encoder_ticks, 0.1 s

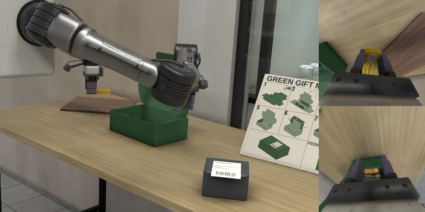R joints 58 49 -64 109 71 -98 -47, 488 -256 162, 0 0 -100, -98 -19 0, 46. L joints 61 60 -79 125 70 -86 48, 397 266 123, 0 0 -100, 28 96 0, 35. Torso joints 349. Base. Camera -422 -1491 532, 54 81 -24, 84 -54 4
2712,2609,1325,3292,2860,934,1515,46,2742,2734,1145,3469,2845,1069,2590,35,349,0,0,2048

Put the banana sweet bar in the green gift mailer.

2712,2610,1326,3292,2860,935,1515,46,2737,2646,1148,3473,2826,1028,2728,30,349,0,0,2048
